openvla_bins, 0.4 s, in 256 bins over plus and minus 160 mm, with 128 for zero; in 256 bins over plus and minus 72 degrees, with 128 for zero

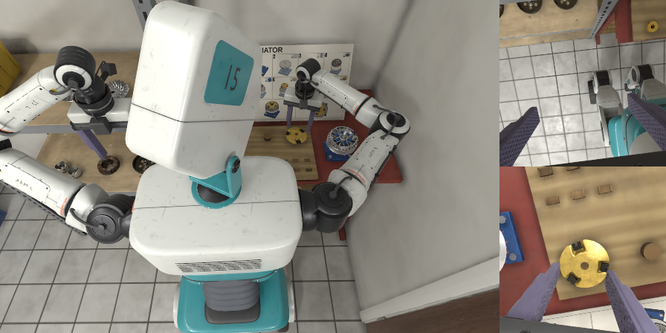R 191 -157 1095, 3 55 83, -95 -25 20, 66. L -313 -37 730, 2 55 83, 100 -5 0, 128. Base. Camera 912, -2 -55 -83

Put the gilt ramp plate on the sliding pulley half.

127 136 139 128 128 128 202 128 128 128 128 128 128 255 128 128 128
